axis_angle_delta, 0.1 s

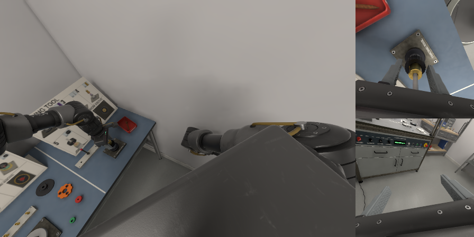R -136 -356 78, -93 4 -36, -16 84 51, 110. L 570 185 77, 0 0 -100, -98 18 0, 54. Camera 115 -34 734, 52 -27 -81, -46 -89 0

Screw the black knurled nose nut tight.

right position: 0.0 0.0 0.0; rotation: -0.03 -0.01 -1.00 0.2
left position: 0.0 0.0 0.0; rotation: 0.00 0.00 1.00 28.9
